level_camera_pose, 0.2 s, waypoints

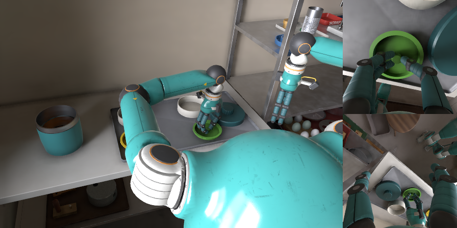R 397 548 773, 0 100 0, -47 0 -88, 126, tips 0 -75 146, 12 74 147, -12 74 147. L 165 690 832, 0 100 1, 84 -1 54, 12, tips 0 10 145, 12 -19 146, -12 -19 146. Base. Camera 1534, 1 60 80, 100 -2 0
R599637443500600500453500412126t500500500i500500500m500500500 L541673458500600501584499554012t500500500i500500500m500500500 B500500500

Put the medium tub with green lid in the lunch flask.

L541673458500600501584499554000t500481490i500517494m500515494
